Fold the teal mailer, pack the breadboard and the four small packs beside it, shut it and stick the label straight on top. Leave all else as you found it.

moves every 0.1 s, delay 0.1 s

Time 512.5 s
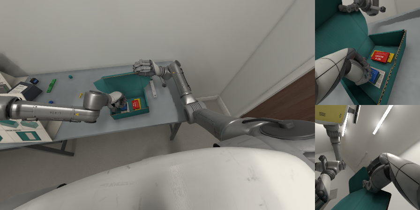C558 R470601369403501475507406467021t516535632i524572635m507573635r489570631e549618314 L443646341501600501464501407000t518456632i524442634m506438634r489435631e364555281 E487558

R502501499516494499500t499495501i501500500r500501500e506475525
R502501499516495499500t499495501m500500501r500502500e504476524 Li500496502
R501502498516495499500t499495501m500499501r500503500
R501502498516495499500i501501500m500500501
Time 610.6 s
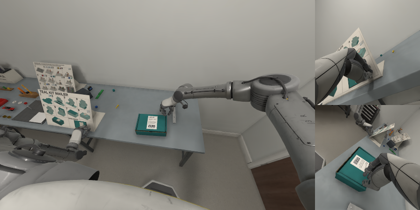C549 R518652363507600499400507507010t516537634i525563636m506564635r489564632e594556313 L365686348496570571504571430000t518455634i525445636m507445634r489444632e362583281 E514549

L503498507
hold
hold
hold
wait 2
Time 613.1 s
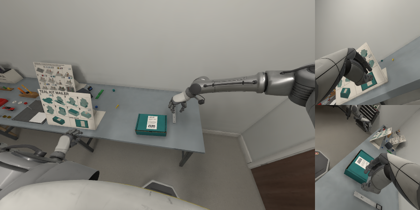C549 R534635357507600499400507507032t515527634i525575636m506575635r489576632e611542305 L369666327499571571501571429011t516463634i525436636m506436635r489435632e354564275 E514549

R512487494t500499500i499500500m500501500r500501500 L505482489t500501500i500499500m500499500r500499500
R513487494t499496500i500504500m500504500r500503500 L506483488500501500500t499504500i500496500m500496500r500496500
R512487495t499494500i500506500m500506500r500506500 L505482488500502500500t500501500i500499500m500499500r500499500
R508493496t499491500i500509500m500509500r500509500 L505483488t499504500i500496500m500496500r500496500
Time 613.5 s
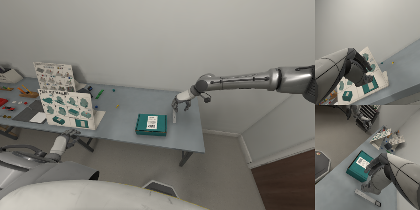C549 R539630355507600499401507507039t514524634i525578636m506579635r489579632e615537302 L372659323500571571499571429017t516466634i525433636m506432635r489432632e353557273 E514549

R503497497t498490500i500510500m500510500r500510500 L505483489t500501500i500499500m500499500r500499500
Rt498489499i500511500m500510500r500511500 L505482489501502499500t499504500i500496500m500496500r500496500
Rt498489499i500511500m500510500r500511500 L505483489t500501500i500499500m500499500r500499500
Rt498489500i500511500m500511500r500511499 L505483489500502500500t499504500i500496500m500496500r500496500
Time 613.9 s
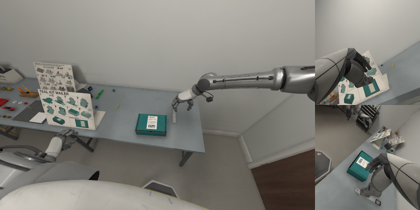C549 R540629354507600499400507507065t512511634i525592636m507592635r489592632e617536301 L373652318502570571498571430023t515469634i525430636m506429635r489429632e352551272 E514549

Rt498489500i500510500m500511500r500510499 L505484489t499507500i500493500m500494500r500494500
Rt498490500i500510500m500511500r500510500 L504489493t498510500i500490500m500491500r500491500
Rt498490499m500510500r500509500 L502495497t498510500i500490500m500490500r500490500
Rt499492499i500505500m500508500r500508500 Lt498510500i500490500m500489500r500489500
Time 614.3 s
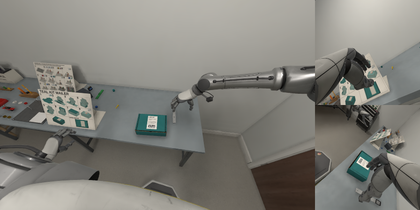C549 R540629354507600499400507507094t510496634i525606636m507606635r489606631e617536301 L375647315503571571497571429040t514477634i525421636m507421635r489421632e351546271 E514549

Ri500506499m500505500 Lt498510499i500490500m500489500r500489500
Ri500504499r500503500 Lt498511499i500489500m500490500r500489500
Lt498511500i500489500m500490500r500490500
Lt498511500i500489500m500490500r500490500
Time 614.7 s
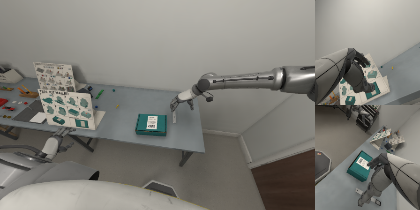C549 R540629354507600499401507507104t509490633i525612635m507613635r489613631e617536301 L375647315503571571497571429067t512491634i525407636m507407635r488406632e352545270 E514549

Lt498510500i500490500m500489500r500490500
Lt498510500i500490500m500489500r500490499
L501499499t498510499i500491499m500489500r500490499
Lt499507499r500492500
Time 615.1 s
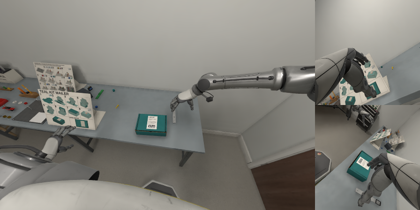C549 R540629354507600499401507507104t509490633i525612635m507613635r489613631e617536301 L375647315503571571497571429096t509505634i525392636m507393635r488393631e351545270 E514549

Li500496499
Li500498500
hold
hold
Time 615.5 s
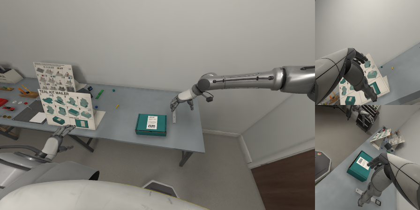C549 R540629354507600499401507507104t509490633i525612635m507613635r489613631e617536301 L375647315503571571497571429104t509510633i525387635m507388635r488386632e352546270 E514549

hold
hold
hold
hold
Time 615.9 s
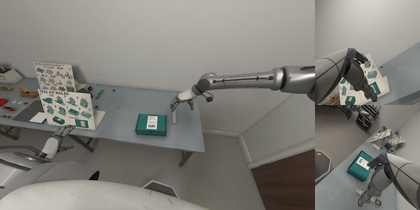C549 R540629354507600499401507507104t509490633i525612635m507613635r489613631e617536301 L375647315503571571497571429104t509510633i525388635m507388635r488386632e352545270 E514549

hold
hold
hold
hold
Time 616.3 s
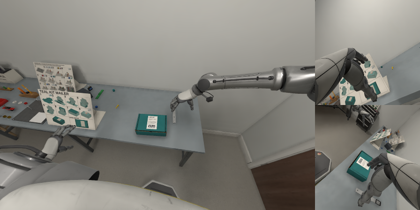C549 R540629354507600499401507507104t509490633i525612635m507613635r489613631e617536301 L375647315503571571497571429104t509510633i525388635m507388635r488386632e352546270 E514549

done
